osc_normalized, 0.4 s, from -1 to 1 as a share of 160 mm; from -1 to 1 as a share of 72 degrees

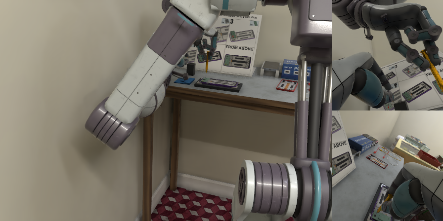R 632 251 937, 8 -14 -99, -19 -97 12, 0, tips 22 46 153, 25 67 155, 9 56 78. L 706 349 907, 88 -31 -36, -41 -10 -91, 0, tips 22 -45 154, 25 -71 155, 9 -55 93. Base. Camera -817 214 1254, 92 13 -37, 15 -99 3

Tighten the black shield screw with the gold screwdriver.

[-0.008, 0.001, 0.006, -0.002, -0.004, -0.015, 1.00, 0.000, 0.000, 0.000, 0.000, 0.000, 0.000, 0.000, 0.000, 0.000, 0.000, 0.000, 0.000, 0.000, 0.000, 0.000, 0.99, 0.000, 0.000, 0.000, 0.000, 0.000, 0.000, 0.000, 0.000, 0.000, 0.000, 0.000, 0.000]
